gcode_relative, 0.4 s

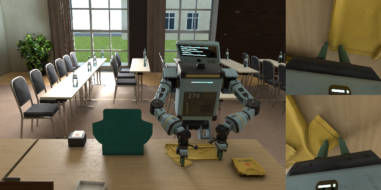R 541 -197 14, 0 -1 -100, 100 1 0, 33. L 457 82 14, -1 0 -100, -100 -1 1, 33. Base. Camera 2015 -467 941, -96 0 -29, 0 100 1

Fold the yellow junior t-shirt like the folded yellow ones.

T1 G91 G1 X0.0 Y0.1 Z1.0 A-0.1 B0.4 C0.0 S27.4
T2 G91 G1 X-0.1 Y0.7 Z0.9 A-0.3 B-0.2 C0.0 S27.4
